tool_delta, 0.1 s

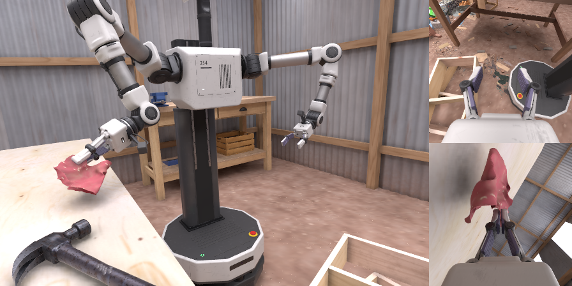R -339 161 609, -60 39 -69, 9 -83 -55, 2. L 332 278 1137, -69 43 -59, -65 0 76, 70. Camera 1035, -1 22 98, 100 6 0

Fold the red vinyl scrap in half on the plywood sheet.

R497513495500499481498 L500500500
